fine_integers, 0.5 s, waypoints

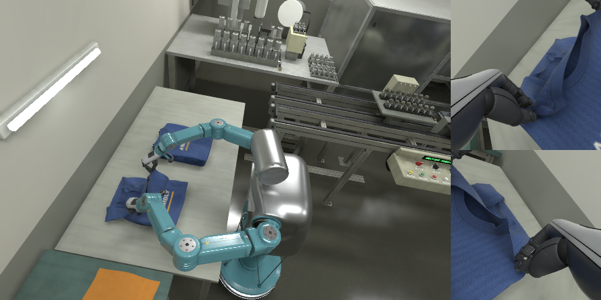R 693 -122 101, 0 0 -100, 92 39 0, 0, tips 15 38 125, 21 51 126, 3 47 124. L 666 133 100, 0 0 -100, -98 20 0, 0, tips 13 -37 126, 21 -51 126, 3 -53 127. Base. Camera 299 674 1219, 1 -69 -73, -98 -15 13
69296,-12187,10114,17405,26146,50,0,1467,3822,12470,2150,5091,12578,266,4691,12425,66601,13331,9979,19830,-24349,13,0,1289,-3696,12563,2126,-5057,12572,316,-5326,12683,0,0,0

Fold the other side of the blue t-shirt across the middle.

69199,-12165,10252,17395,26135,57,17,1881,6822,11036,1879,3022,11580,465,3977,12008,66562,13370,10134,19823,-24332,13,0,1849,-7200,10974,1835,-3044,11626,476,-4035,12021,2730,202,-1
